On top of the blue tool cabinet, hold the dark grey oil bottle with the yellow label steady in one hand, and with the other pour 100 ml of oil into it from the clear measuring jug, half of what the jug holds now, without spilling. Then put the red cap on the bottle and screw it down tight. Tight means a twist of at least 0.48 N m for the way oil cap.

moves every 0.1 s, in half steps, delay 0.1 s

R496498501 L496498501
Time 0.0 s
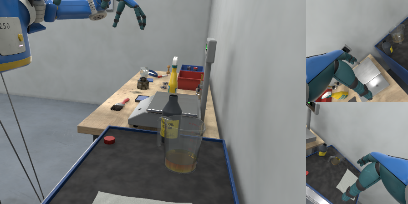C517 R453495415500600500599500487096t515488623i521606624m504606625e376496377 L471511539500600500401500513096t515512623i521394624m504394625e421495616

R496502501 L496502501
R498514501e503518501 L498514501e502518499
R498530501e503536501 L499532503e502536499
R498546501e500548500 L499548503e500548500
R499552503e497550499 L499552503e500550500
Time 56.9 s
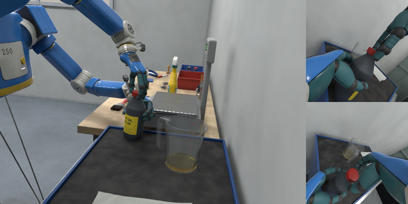C517 R486565475500600500548500412062t516508625i521585626m504585625e417478449 L486586477465520408406500535063t515492624i521414625m504414625e412584578

R501502508t500504500i500496500m500497500 L504500499498500488500
R500502504i500498500m500499500 L499502498
R498500501t500512499i500493499m500496499
Rt500503500i500498500m500498500
Rt499499500m500500501
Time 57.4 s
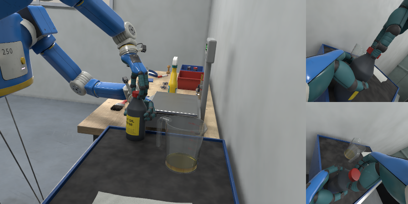C517 R487566477500600500548500412050t516515625i521580626m504580625e417479450 L487586476467521408407506535063t516492624i521414625m504414625e412585576

Rt499503500i500495500m500496501
Rt500504500m500495500
Rm500494500
Rt500504500i500495500m500494500
Rt500504500i500495500m500495500
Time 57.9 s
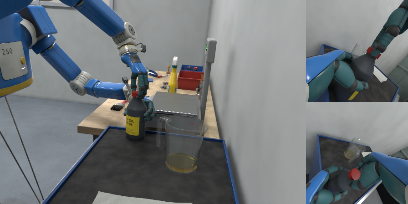C517 R487566477500600500548500412038t515521624i521573625m504574625e417479450 L487586476467521408407506535063t516492624i521414625m505414625e412585576

Rt500499500i500495500m500494500
Rt500501500i500499500m500499500
Rt501513497i500493498m500496498
Rt502526493i500486496m500493497
Rt503533489i499480494m500490496
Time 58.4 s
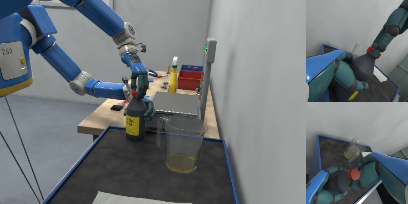C517 R487566477500600500548500412034t515521625i521570626m504570626e417479450 L487586477467521408407506535063t516492624i521414625m505414625e412586576

Rt503531490
Ri499479493m501489496
R497496497500504500500
R497498497500514500500
R497500499500520500500
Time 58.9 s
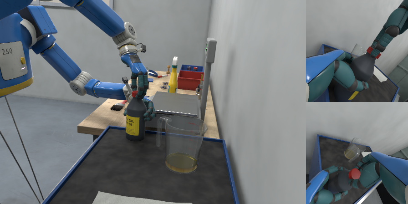C517 R487566477500600500548500412031t516524624i522569625m504569625e417479450 L487586476467521408407506535063t516492624i521414625m505414625e412586576

R497502499500524500500
R497502499500524500500
R497502497500524500500
R497502497500524500500t507531489i498481494
R497502497500524500500
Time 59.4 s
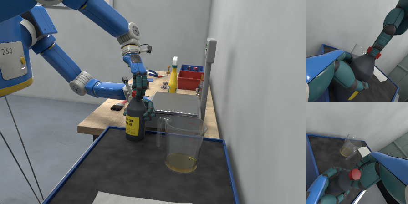C517 R487566477500600500530500405030t511524624i522568625m505569625e419482454 L486586476466521408407506536063t516492624i521414626m505414625e412585576

R497502497500522500500t510531489
R495502498498520501500
R495502498498518501500t514531489m499487496
R495502498500514500500
R495502498501510502500t516531489
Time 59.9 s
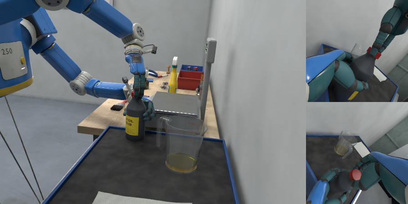C517 R487566477500600499514499401030t508524623i523568625m505570625e421485457 L486586476466521408407506536063t516492624i521414626m505414625e412585576

R494502496501508502500
R495502498500508500500t517531489
R497502497500510500500
R497502497500510500500t519532489
R497502497501510502500
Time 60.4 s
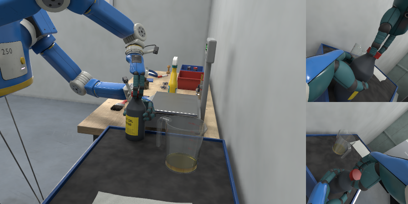C517 R487566477500600499509499400030t508524623i523568625m504570625e421487457 L486586476465521409407506537063t515492624i521414626m505413625e412585576

R495502498501510502500
R497498499500498500500t520532488i497481494 L497496499500500500500
hold
hold
Rt520533488
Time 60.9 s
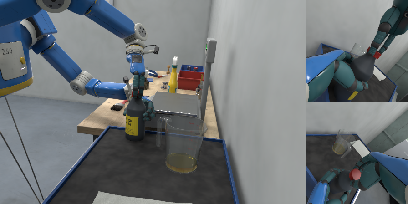C517 R487566477500600499510499400030t510524624i523568625m504570625e421487457 L486586476464521409408506538063t515492624i521414626m505413625e413585575

hold
Rt512520495i498488497m500493498
R499496496t502504500i499498500m500499500
Rt499498500i500502500m500502500
R497496499t500497500i500504500m500504500
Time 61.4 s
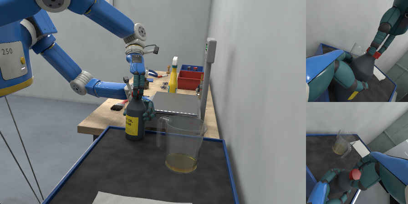C517 R487566477500600499510499400031t510523624i523568625m504570626e421486457 L486586476463521409408506538063t515492624i521414626m505413625e413585575

R496486500t501500500i500501500m500501500 L497498499500496500500
R496462500t501499500i500502500m500502500
R493438494t502490500i500510500m500509500
R482424481t504480500i499523500m500518500
R466424462t504493500i499509500m500507500 L502490499
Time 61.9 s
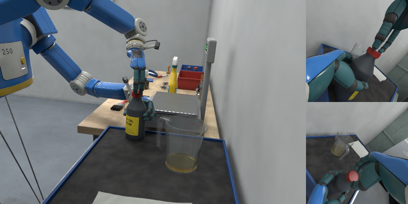C517 R487560476500600499508499400040t510519624i523573625m504575626e420484457 L486586476465521409407506537063t516492624i521414626m504413625e412585576

R451434439t503488500i499512500m500512500 L512472498
R439446425t502494500i499504500m500506500 L526456494500498500500
R434452416t501487500i499512500m500513500e445442425 L539460491500492500500
R430454413t501493500i499506499m501506499e439448425 L555474492502484499500
R431454415t501492500i500508500m501509500e436456424 L572486492502474499500
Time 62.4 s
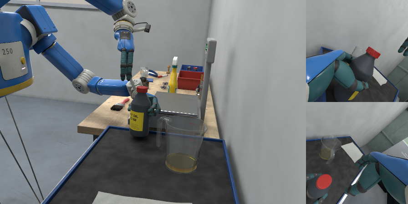C517 R476545462501600500508500400078t514501625i521593626m504593626e409469441 L492581476467521408406506535063t516492624i521414626m504413625e416582575

R432454419t501493499i500505499m500508499e437464426 L580492491501468497500
R436456422i500505500e437472430 L578496491501466497500
R445464433t500496499i500503499m500504500e443482440 L564500493502470499500
R457472450m500502500e456490457 L547502495500478500500
R471480468e473494474 L535506495500488500500
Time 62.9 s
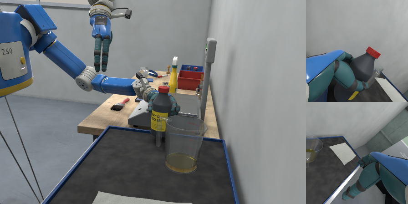C517 R461535442501600500508500400096t515490624i521602625m504604625e393459423 L511580474490522403401506512063t516492624i521414626m504414625e422577568

R484488487 L527512498500494500500
L523518500
R497498503500500500500 L517526500
L511524500
L503512501
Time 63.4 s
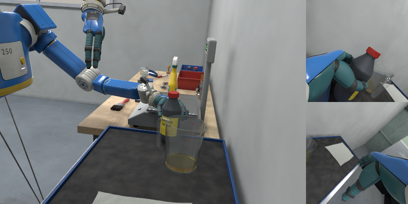C517 R457533438500600500508500400096t515489623i521604625m504605625e388458419 L519584473495522402400506506063t516492624i521414626m504414625e424575561

R496496501
hold
hold
hold
hold
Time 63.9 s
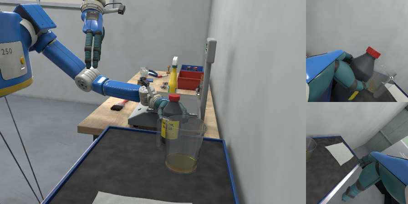C517 R457533438500600500508500400096t515489623i521604625m504605625e388458419 L520586473496522403400506506063t516492624i521414626m504414625e424575559

R499498503
hold
hold
R497496503
Lt502467494m499511498
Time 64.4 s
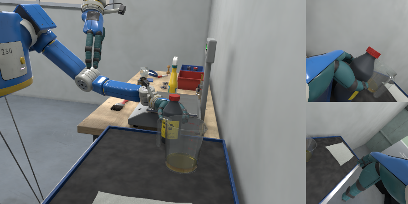C517 R457533438500600500508500400096t515489623i521604625m504605625e389458419 L520586473496522403400506506063t516492624i521414626m505414625e424575559

hold
R498498501 L498498501t501472496i500519498m499509498
Lt501488500i500508500m500504500
L499496503500500500500t500501500i500499500m501499500
Lt500502500i500497500m501497500
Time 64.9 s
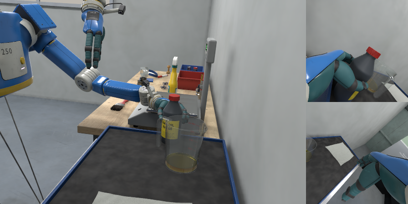C517 R457533438500600500508500400096t515489623i521604625m504605625e389458419 L520586473496522403400506506064t516492624i521414626m504414625e424575559

L497494503t500504500i500495500m500495500
L498492518500502500500t500514499i500486500m500485500
L501490540t500521498i500485499m500482500
L502488561t500516498m500487500
L502486572500502500500t500507499i500494498
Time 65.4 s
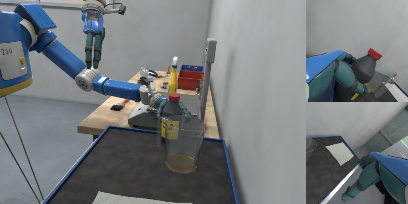C517 R457533438500600500508500400096t515489623i521604625m504605625e389458419 L520586476495522403400506507092t516506624i521400626m504399626e424575561

L502478578i500497499
L501468577497502499500t499498501
L503456574
L502446568500502500500e506482554
L502446555
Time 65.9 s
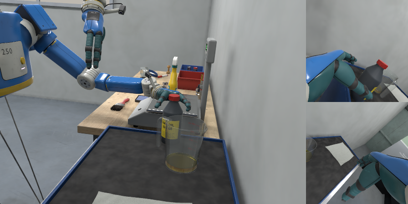C517 R457533438500600500508500400096t515489623i521604625m504605625e389458419 L521580494494521402401507508096t515513623i521394624m504394626e422576573

L499454543
L499472524
L497486510
hold
hold
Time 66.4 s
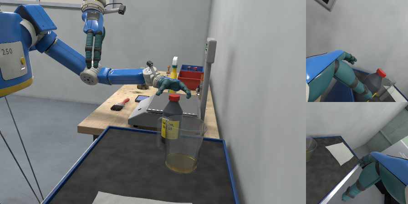C517 R457533438500600500508500400096t515489623i521604625m504605625e389459419 L521572504493522403401507508096t515512623i521394624m504394626e423573581

hold
hold
hold
L497498499
L499498496
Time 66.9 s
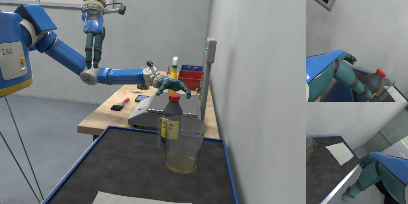C517 R457533438500600500508500400096t515489623i521604625m504605625e389459419 L521572503493522403401507508096t515512623i521394624m504394626e423573581

hold
hold
hold
hold
hold
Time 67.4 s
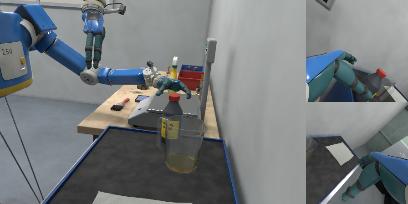C517 R457533438500600500508500400096t515489623i521604625m504605625e389459419 L522572503493522403401506508096t515512623i521394624m504394626e423573581

hold
hold
hold
hold
hold
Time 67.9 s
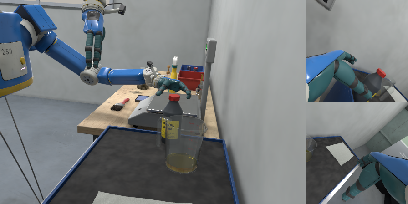C517 R457533438500600500508500400096t515489623i521604625m504605625e389459419 L522572503493522403401507508096t515512623i521394624m504394626e423573581

hold
hold
hold
hold
hold
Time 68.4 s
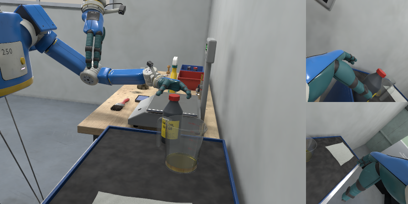C517 R457533438500600500508500400096t515489623i521604625m504605625e389459419 L522572503493522403401507508096t515512623i521394624m504394626e423573581

hold
hold
hold
hold
hold
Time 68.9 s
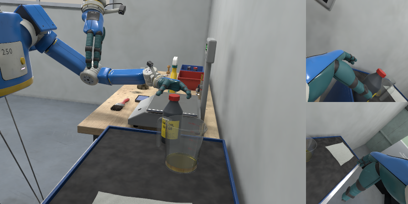C517 R457533438500600500508500400096t515489623i521604625m504605625e389459419 L522572503493522403401507508096t515512623i521394624m504394626e423573581

done
